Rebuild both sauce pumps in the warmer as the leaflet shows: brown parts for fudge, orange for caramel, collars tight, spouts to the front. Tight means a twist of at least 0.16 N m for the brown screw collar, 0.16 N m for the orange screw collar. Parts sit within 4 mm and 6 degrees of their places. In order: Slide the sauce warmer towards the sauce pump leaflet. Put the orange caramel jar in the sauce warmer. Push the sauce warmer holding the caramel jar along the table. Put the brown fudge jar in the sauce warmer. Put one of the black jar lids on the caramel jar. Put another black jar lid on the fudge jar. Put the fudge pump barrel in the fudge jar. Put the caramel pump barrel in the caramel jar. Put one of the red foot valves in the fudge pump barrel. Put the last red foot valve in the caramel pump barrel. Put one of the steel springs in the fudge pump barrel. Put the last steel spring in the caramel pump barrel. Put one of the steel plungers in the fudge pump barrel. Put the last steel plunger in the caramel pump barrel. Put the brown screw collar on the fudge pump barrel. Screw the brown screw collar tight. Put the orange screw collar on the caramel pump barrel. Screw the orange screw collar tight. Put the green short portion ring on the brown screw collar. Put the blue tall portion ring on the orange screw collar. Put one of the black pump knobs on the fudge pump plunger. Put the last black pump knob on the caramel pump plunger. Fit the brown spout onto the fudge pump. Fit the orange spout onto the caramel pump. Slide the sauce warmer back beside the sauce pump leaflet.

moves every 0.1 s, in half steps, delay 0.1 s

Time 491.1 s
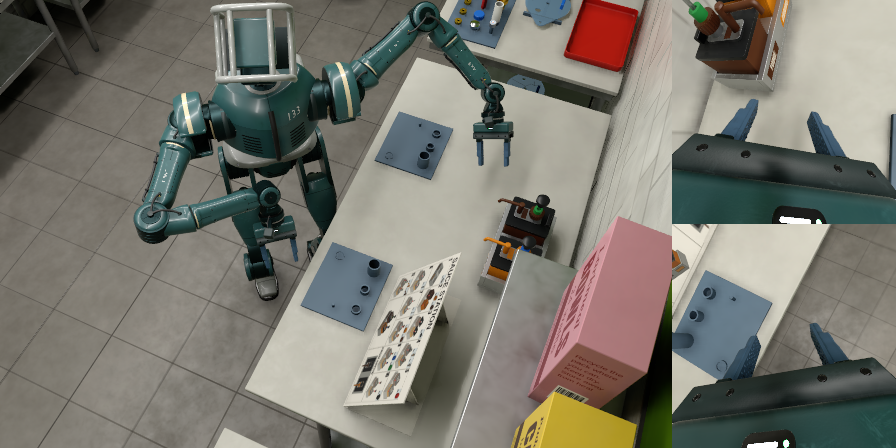C558 R449888456513585449404499474070e372832456 L608887538507571430417543536069e550809612

L542520483499500502500
L557526475500500504500
L565532473
L570534473501502503500
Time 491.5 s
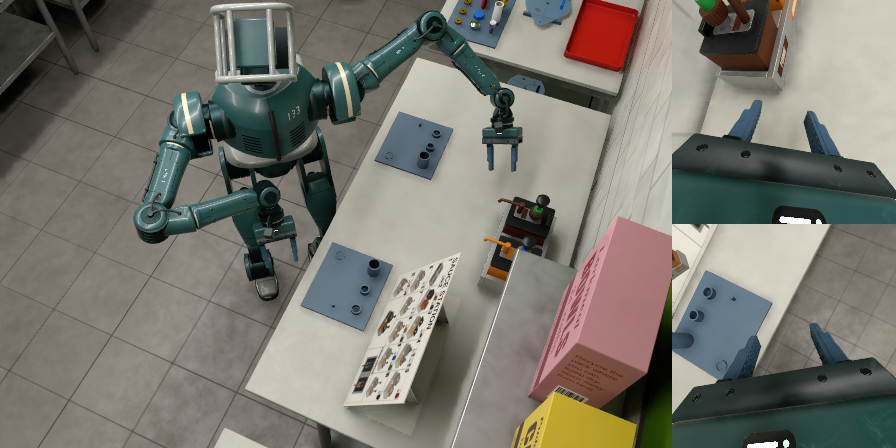C558 R449888456513585449404499473070e372832456 L618891534505571430416541536059e559817603

L573534472
L572534469499500502500
L560536461499500502500
L548538450
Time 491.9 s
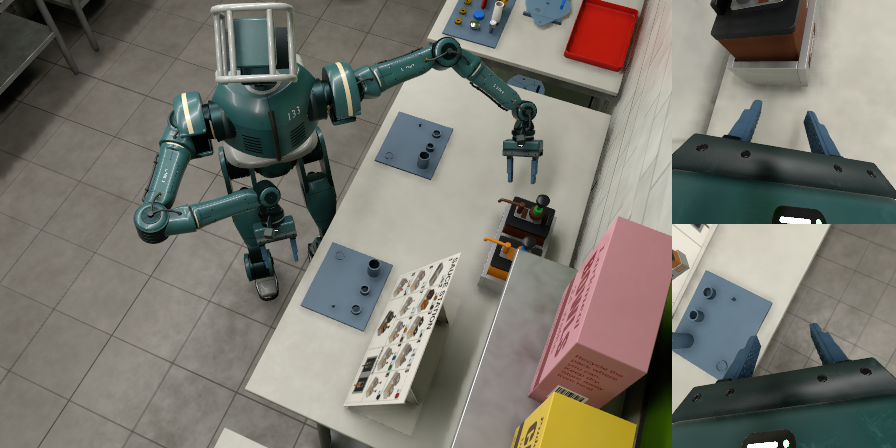C558 R449888456513585449404499473070e372832456 L633899528502571430416539537059e569829586

L530538441
L513534439
L504526453
L500518469
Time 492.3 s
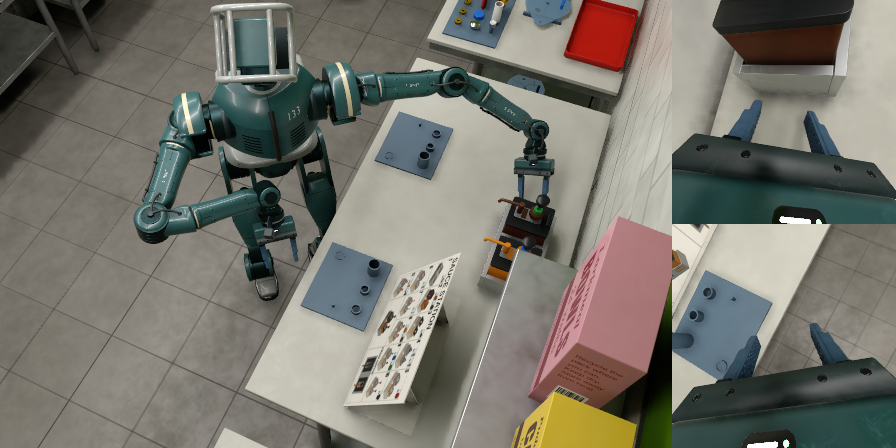C558 R449888455513585449404499474070e372832456 L639907515502571430416539537059e572837573

L497508483
L495502488
L496498489
L496498489
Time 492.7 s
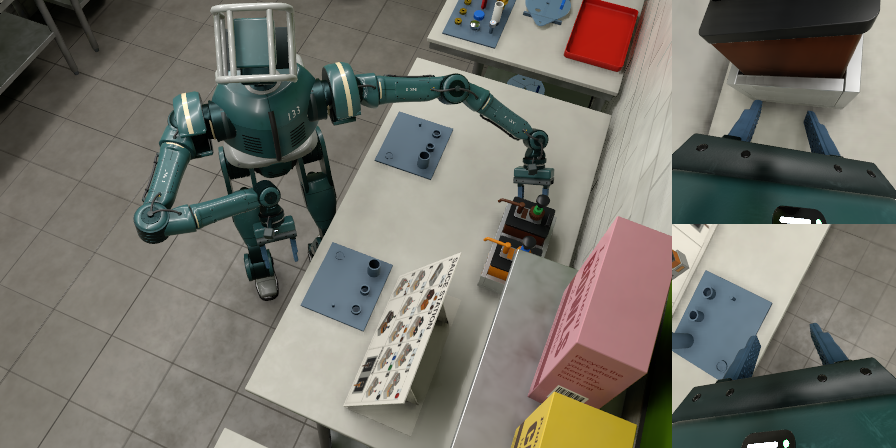C558 R449888456513585449404499474070e372832456 L638908511503571430416540537059e572837572

L496500491
L497500492
L497498492
L496500489
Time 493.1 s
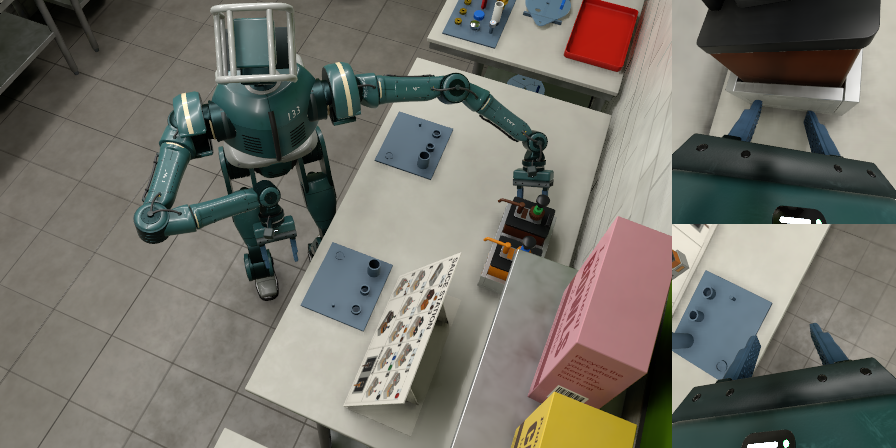C558 R449888456513585449404499474070e372832456 L637908509503571430416540537059e572837572

L496500489499500502500
L494500486
L491500482
L490500479
